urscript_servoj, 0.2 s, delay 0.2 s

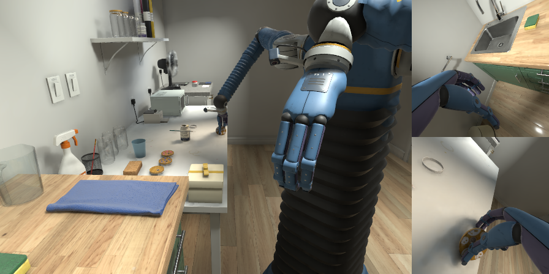R joints 75 134 -129 123 -134 70 -28, -76 -771 21, 5 4 -100, -82 -57 -7, 69, tips 15 0 143, 24 84 142, 6 84 142, -9 32 71. L joints 98 50 -90 116 65 -88 82, 679 200 393, -7 -2 -100, -96 -26 7, 70, tips 15 1 143, 23 -84 142, 6 -84 142, -11 -85 138. Torso joints 443. Camera 1016 381 585, -60 -72 -36, -76 65 -3
servoj([1.3046, 2.3465, -2.2449, 2.1385, -2.3345, 1.2286, -0.4971]) # right
rq_move(104) # right
set_thumb([0.015, 0.000, 0.143]) # right
set_index([0.024, 0.084, 0.142]) # right
set_middle([0.006, 0.084, 0.142]) # right
set_ring([-0.009, 0.032, 0.071]) # right
servoj([1.7082, 0.8685, -1.5659, 2.0319, 1.1260, -1.5404, 1.4238]) # left
rq_move(101) # left
set_thumb([0.015, 0.001, 0.143]) # left
set_index([0.023, -0.084, 0.142]) # left
set_middle([0.006, -0.084, 0.142]) # left
set_ring([-0.011, -0.085, 0.138]) # left
set_torso([0.443])

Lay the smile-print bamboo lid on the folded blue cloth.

servoj([1.2692, 2.3226, -2.2370, 2.1424, -2.3261, 1.2103, -0.4669]) # right
rq_move(142) # right
set_thumb([0.015, 0.008, 0.145]) # right
set_index([0.024, 0.080, 0.141]) # right
set_middle([0.006, 0.080, 0.141]) # right
set_ring([-0.009, 0.032, 0.068]) # right
set_ring([-0.010, -0.085, 0.138]) # left
